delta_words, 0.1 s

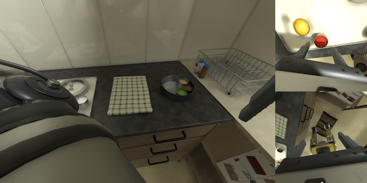R 203 125 46, 0 100 0, 70 0 -72, 110. L -542 344 255, 0 100 0, 98 0 -22, 73. Base. Head 46 43. Camera 1305, 0 68 73, 100 0 0

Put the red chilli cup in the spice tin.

R right 0 L down 14 near 2 tipaway 0
